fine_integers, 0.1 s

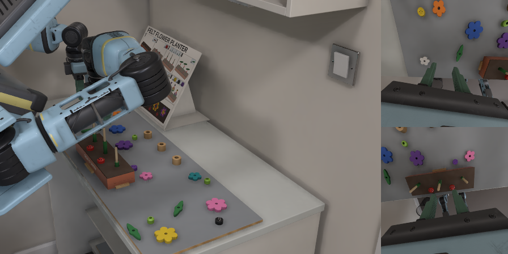R 441 -15 175, 1 0 -100, -8 -100 0, 38. L 530 286 132, 0 0 -100, -34 -94 0, 40. Base. Camera -214 -1161 784, 59 68 -44, 76 -65 1
44072,-1504,17495,31379,-1254,81,3762,52955,28599,13209,30898,-5470,-20,3962,0,0,0

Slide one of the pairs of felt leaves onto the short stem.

43068,-4546,17095,31224,-3717,-38,3762,52955,28575,13225,30905,-5471,-26,3962,-7,15,0
